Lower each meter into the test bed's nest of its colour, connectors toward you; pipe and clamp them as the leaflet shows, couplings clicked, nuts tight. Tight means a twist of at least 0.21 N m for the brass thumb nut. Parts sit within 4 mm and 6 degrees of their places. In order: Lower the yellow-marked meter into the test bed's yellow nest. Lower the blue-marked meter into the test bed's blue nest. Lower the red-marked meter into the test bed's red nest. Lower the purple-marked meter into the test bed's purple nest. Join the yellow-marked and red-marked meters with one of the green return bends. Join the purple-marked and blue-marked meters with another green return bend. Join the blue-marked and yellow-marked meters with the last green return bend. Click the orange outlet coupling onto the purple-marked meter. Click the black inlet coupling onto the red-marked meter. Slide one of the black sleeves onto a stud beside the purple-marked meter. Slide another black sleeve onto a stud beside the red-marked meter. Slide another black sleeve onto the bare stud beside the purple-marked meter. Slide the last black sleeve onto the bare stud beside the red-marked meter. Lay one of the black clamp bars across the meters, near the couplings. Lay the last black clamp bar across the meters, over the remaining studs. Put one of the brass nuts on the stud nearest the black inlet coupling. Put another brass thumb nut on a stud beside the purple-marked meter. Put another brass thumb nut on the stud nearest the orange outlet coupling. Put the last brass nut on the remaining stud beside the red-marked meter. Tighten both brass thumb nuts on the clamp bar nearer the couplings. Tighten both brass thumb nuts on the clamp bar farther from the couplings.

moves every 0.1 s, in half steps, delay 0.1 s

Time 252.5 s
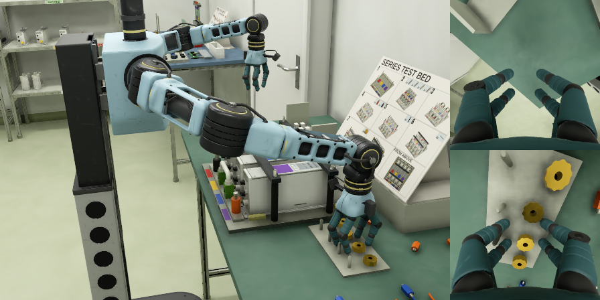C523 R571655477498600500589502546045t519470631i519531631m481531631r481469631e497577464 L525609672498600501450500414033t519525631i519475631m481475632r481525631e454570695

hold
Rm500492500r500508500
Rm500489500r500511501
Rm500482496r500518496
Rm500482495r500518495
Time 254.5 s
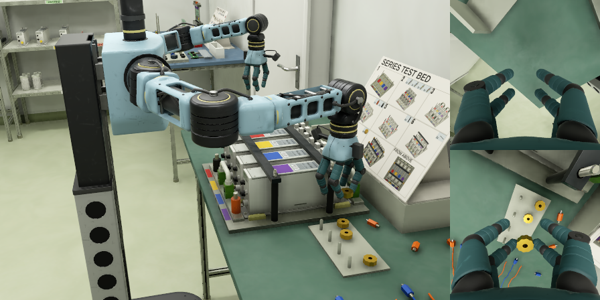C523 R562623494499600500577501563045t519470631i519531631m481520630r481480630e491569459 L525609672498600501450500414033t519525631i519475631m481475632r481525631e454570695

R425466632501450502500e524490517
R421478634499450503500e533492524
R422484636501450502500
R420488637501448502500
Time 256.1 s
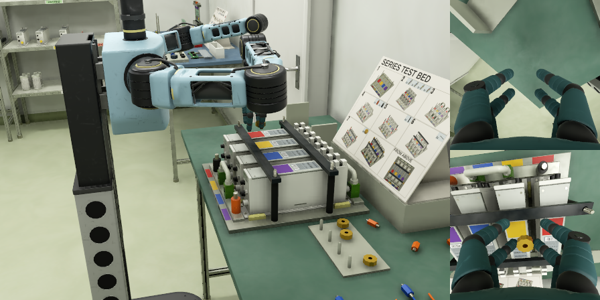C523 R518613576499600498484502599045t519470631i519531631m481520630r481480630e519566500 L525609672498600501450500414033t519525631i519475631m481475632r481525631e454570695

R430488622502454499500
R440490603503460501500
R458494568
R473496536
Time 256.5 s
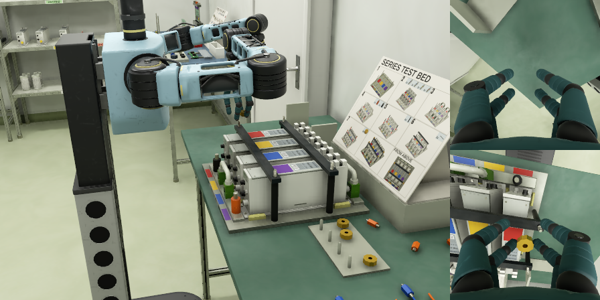C523 R507612597500600497460503592045t519470631i519531631m481520630r481480630e521565521 L525609672498600501450500414033t519525631i519475631m481475632r481525631e454570695

R488498513502494499500
hold
R497498499502498499500
hold
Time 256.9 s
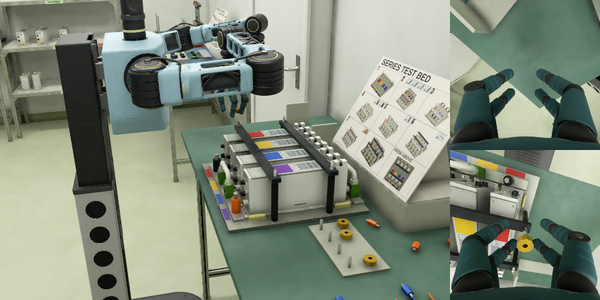C523 R504611601500600498454502589045t519470631i519531631m481520630r481480630e520564526 L525609672498600501450500414033t519525631i519475631m481475632r481525631e454570695

hold
R499520496
R500538496
R500548496
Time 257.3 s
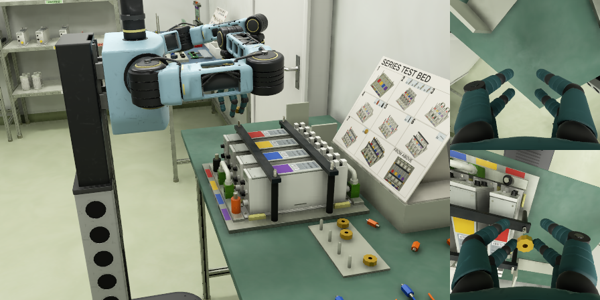C523 R504613602500600499454501589045t519470631i519531631m481520630r481480630e521566526 L525609672498600501450500414033t519525631i519475631m481475632r481525631e454570695

R500544496
R497528497
hold
R497504497
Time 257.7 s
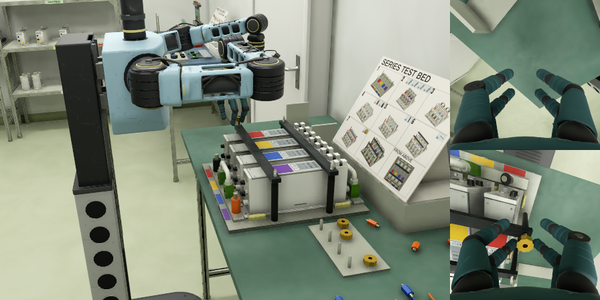C523 R504619601500600498454501589045t519470631i519531631m481520630r481480630e521568525 L525609672498600501450500414033t519525631i519475631m481475632r481525631e454570695

hold
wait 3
R499500496
Re501492497
R500500496
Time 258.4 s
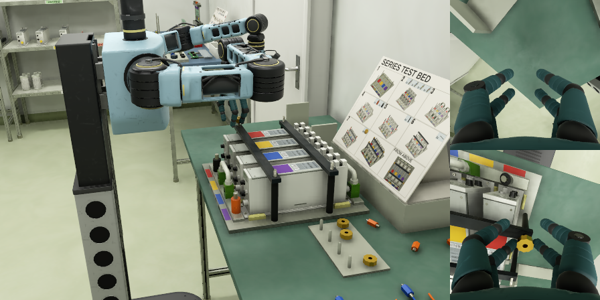C523 R504619601500600499454501589045t519470631i519531631m481520630r481480630e521569525 L525609672498600501450500414033t519525631i519475631m481475632r481525631e454570695

hold
hold
R499498496
hold
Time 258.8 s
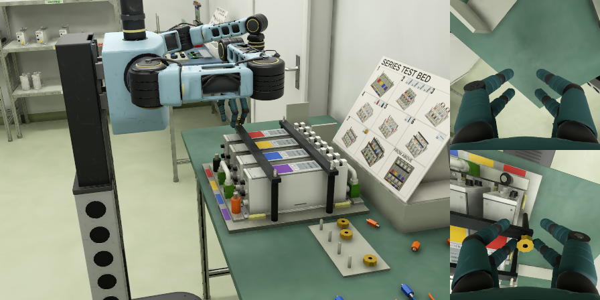C523 R504620601500600499454501589045t519470631i519531631m481520630r481480630e521568525 L525609672498600501450500414033t519525631i519475631m481475632r481525631e454570695

hold
R499508496
R499516496
R499516496
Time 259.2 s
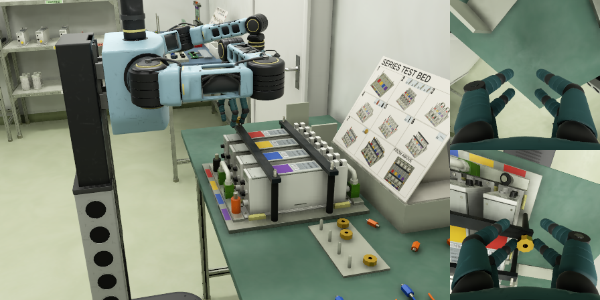C523 R504620601500600499454501589045t519470631i519531631m481520630r481480630e521568525 L525609672498600501450500414033t519525631i519475631m481475632r481525631e454570695

hold
hold
hold
Rm500491497r500508497
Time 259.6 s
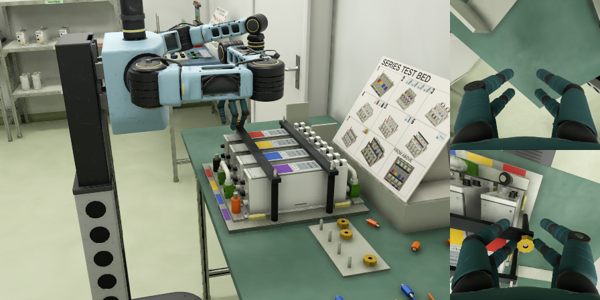C523 R504622601500600499454501589045t519470631i519531631m481522631r481481630e521568525 L525609672498600501450500414033t519525631i519475631m481475632r481525631e454570695

Rm500499500r500499500
Rt500498500i500502500m500502500r500498500
R500496496500502500500t500499500i500501500m500502500r500497500
R504470488500506500500i500499500
R511442474500514500500t500501500
R530436439500530500500
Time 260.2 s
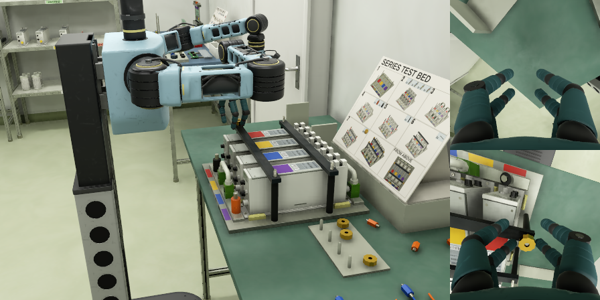C523 R504620600500600499455501589047t519468631i519531631m481525631r481478630e521568524 L525609672498600501450500414033t519525631i519475631m481475632r481525631e454570695

R548450404500546500500
R563474376500560500500m500505500r500493501
R570488365498566501500m500506500r500492501
R573498362498570501500
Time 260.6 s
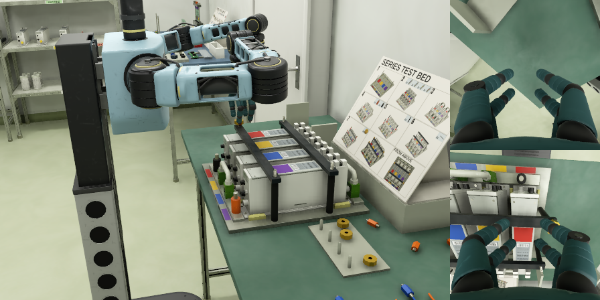C523 R512612586500600499478501597045t519469631i519530631m481526631r481475631e521565512 L525609672498600501450500414033t519525631i519475631m481475632r481525631e454570695

R575500363498570501500e463500368
R575502363498572501500e453496370
R574502361498572501500e445500377
R574500359498572501500r500499500e440500390
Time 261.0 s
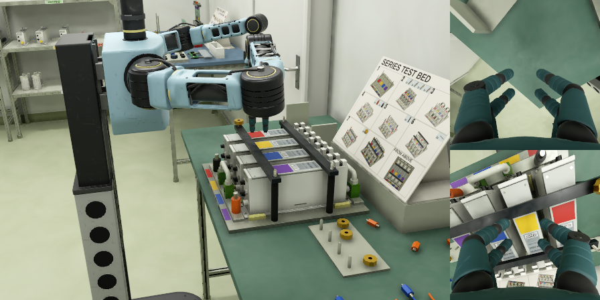C523 R525612565499600500515501599045t519469631i519530631m481530631r481470631e516566491 L525609672498600501450500414033t519525631i519475631m481475632r481525631e454570695

R574500359498572501500
R575500357497570499500
R575500357497570499500
R575500357497572499500
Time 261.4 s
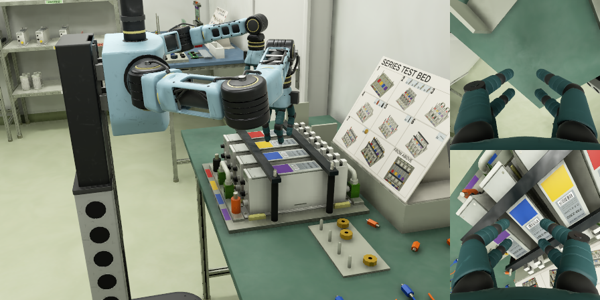C523 R538613539498600500554501584045t519469631i519530631m481530631r481470631e504567471 L525609672498600501450500414033t519525631i519475631m481475632r481525631e454571695

R574502359497572499500
R574502359497572499500
R574504359497570499500e459496467
R574502359500570500500
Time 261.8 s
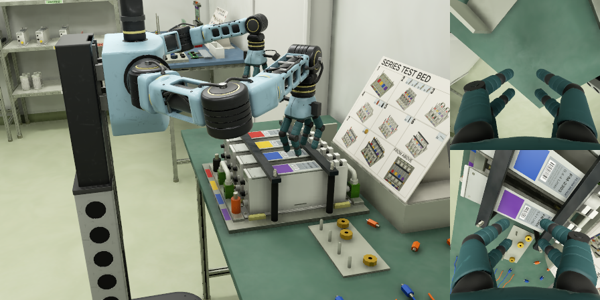C523 R548613520498600500579501561045t519469631i519530631m481530631r481470631e498567464 L525609672498600501450500414033t519525631i519475631m481475632r481525631e454571695

R576502359499570498500
R574504361499572498500
R573508362497572499500
R571518365497570499500
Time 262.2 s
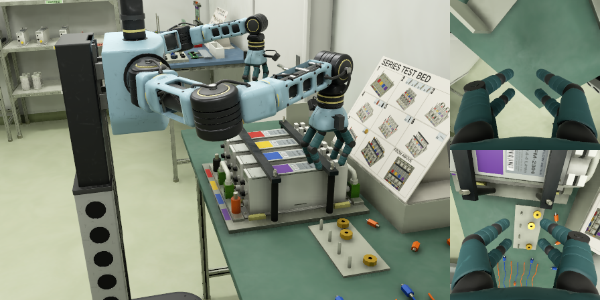C523 R559613498498600501596502528045t519469631i519530631m481530631r481470631e493567460 L525609672498600501450500414033t519525631i519475631m481475632r481525631e454570695

R570532365497568499500
R567554370497564499500
R563574381497560499500
R552598398497552497500
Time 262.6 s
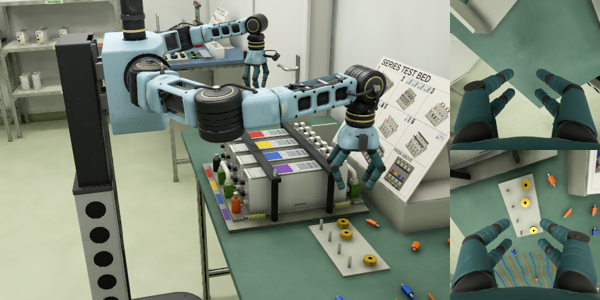C523 R569618477497600502600503493045t519469631i519530631m481530631r481470631e494568461 L525609672498600501450500414033t519525631i519475631m481475632r481525631e454570695

R541616419497540497500e532526528
R527620444497528497500
R517610466497516497500
R506576483
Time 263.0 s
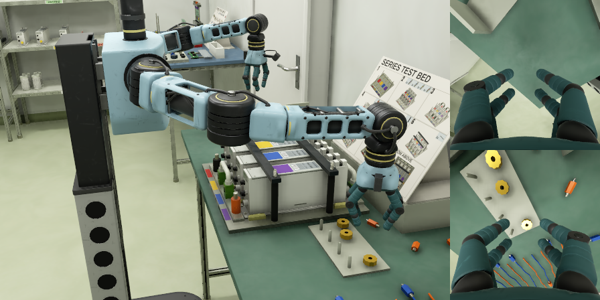C523 R575636465498600502596503472045t519469631i519530631m481530631r481470631e499572465 L525609672498600501450500414033t519525631i519475631m481475632r481525631e454570695

R502544493
hold
hold
hold
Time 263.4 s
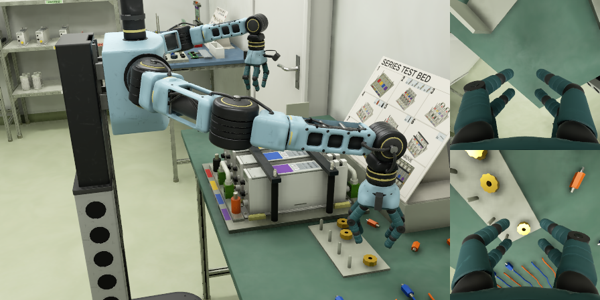C523 R576643464499600501595502469045t519469631i519530631m481530631r481470631e500575467 L525609672498600501450500414033t519525631i519475631m481475632r481525631e454570695

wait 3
R497498503
R495498504
hold
hold
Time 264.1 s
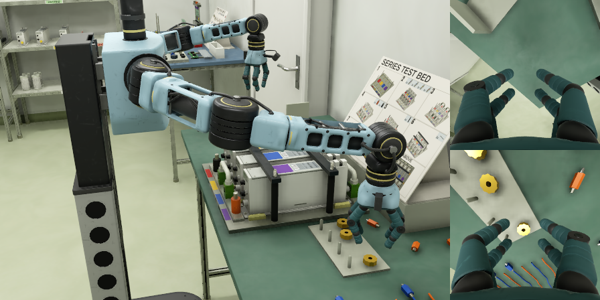C523 R576643464499600501595502470045t519469631i519530631m481530631r481470631e500575467 L525609672498600501450500414033t519525631i519475631m481475632r481525631e454570695

hold
R494522502i500501500m500501500
R493546503
R493566503
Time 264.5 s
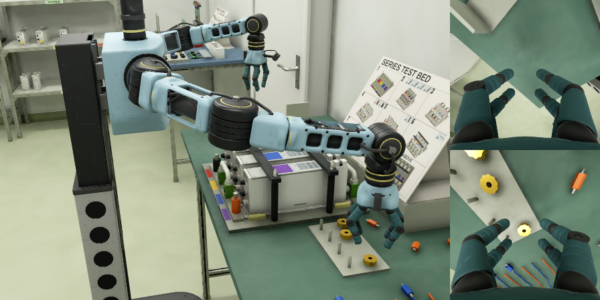C523 R576646464499600501595502470045t519469631i519531631m481530631r481470631e500576467 L525609672498600501450500414033t519525631i519475631m481475632r481525631e454570695

R494568502
R496550501
R496528501
hold
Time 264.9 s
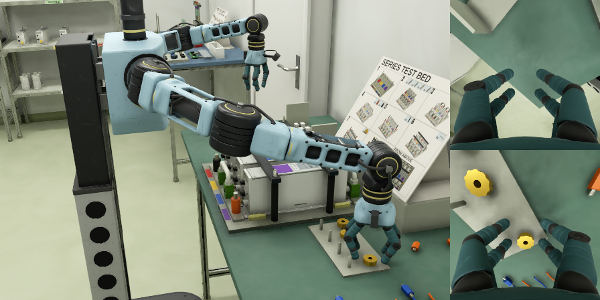C523 R575654464498600501595502469046t519469631i519531631m481531631r481470631e501579468 L525609672498600501450500414033t519525631i519475631m481475632r481525631e454570695

hold
hold
hold
Rm500490501r500511501
Rm500482496r500518496
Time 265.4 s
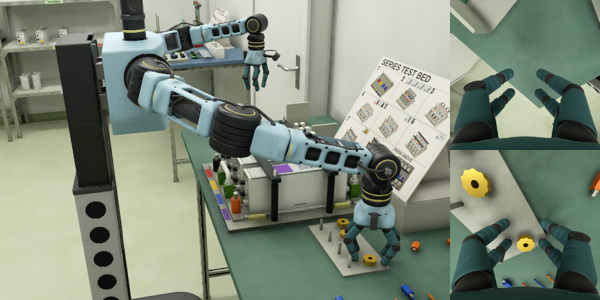C523 R575655464499600501595502470046t519469631i519531631m481531631r481470631e501579469 L525609672498600501450500414033t519525631i519475631m481475632r481525631e454570695

Rm500482496r500518496
Rm500483495r500518495
Rm500483494r500517494
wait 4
R495468510500496500500
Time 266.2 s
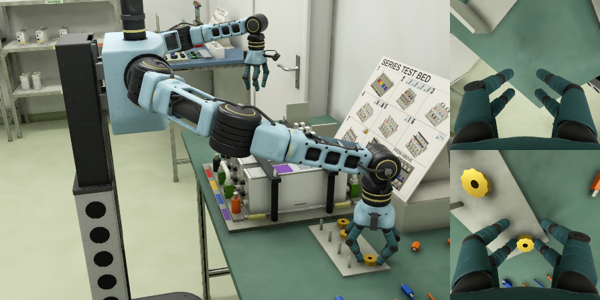C523 R575655464499600501595502470046t519469631i519531631m481520630r481480630e501579469 L525609672498600501450500414033t519525631i519475631m481475632r481525631e454570695

R492438524500490500500
R484416553500478500500
R476410580500468500500
R468412600500458500500
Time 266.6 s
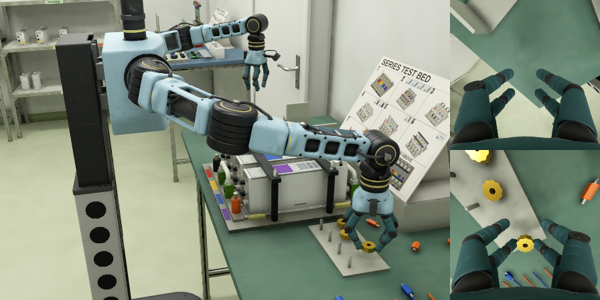C523 R574645471499600501598501478046t519469631i519531631m481520630r481480630e498576465 L525609672498600501450500414033t519525631i519475631m481475632r481525631e454570695

R465414613500454500500e491472488
R464414617500450500500e501474497
R465416619501450502500e509474505
R465416619501450502500
